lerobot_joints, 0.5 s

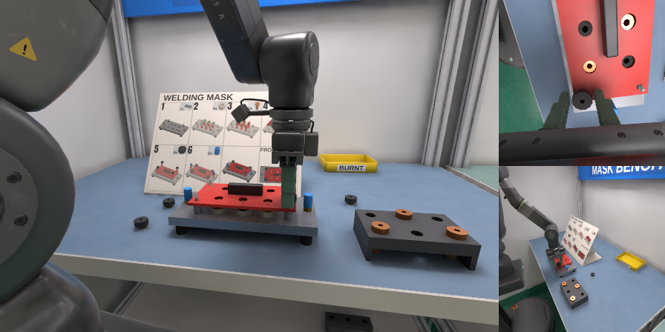R joints 14 31 107 0 42 -107, 416 -157 86, 0 0 -100, 100 6 0, 36. Torso joints 477. Base. Camera -9 -212 265, 92 28 -28, 28 -96 -2
{"j1.pos": 14.1, "j2.pos": 31.1, "j3.pos": 107.1, "j4.pos": -0.1, "j5.pos": 41.7, "j6.pos": -107.2, "grip.pos": 32, "t1.pos": 477.0, "forward.pos": 0.0, "left.pos": 0.0, "turn_left.pos": 0.0}

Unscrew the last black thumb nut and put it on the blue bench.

{"j1.pos": 14.1, "j2.pos": 31.1, "j3.pos": 106.9, "j4.pos": -0.1, "j5.pos": 42.1, "j6.pos": -38.5, "grip.pos": 32, "t1.pos": 477.1, "forward.pos": -0.2, "left.pos": 0.2, "turn_left.pos": 0.0}
